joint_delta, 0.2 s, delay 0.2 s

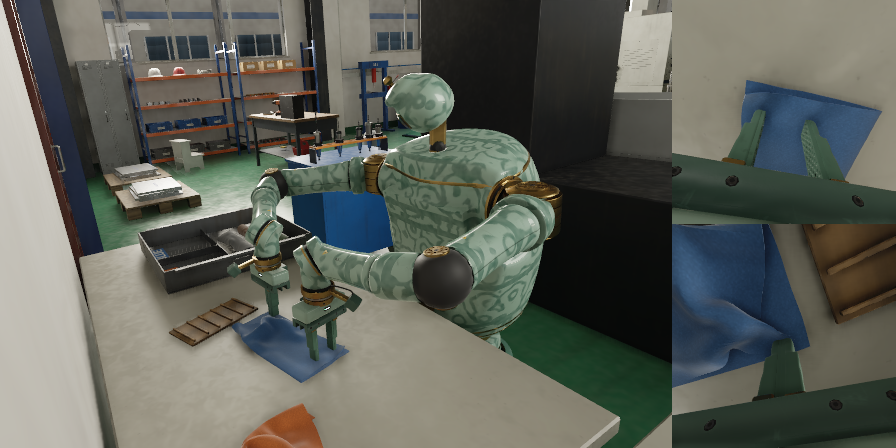R joints 101 43 -98 108 -125 97 29, 499 -186 15, 1 0 -100, 13 -99 0, 0. L joints 101 18 -98 99 115 -98 35, 480 32 15, 0 0 -100, 98 22 0, 40. Torso joints 212. Base. Camera 849 753 570, -48 -82 -32, -85 52 -7

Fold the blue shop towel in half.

R500510497502500499492501 L498499498500497500500501 B500500500
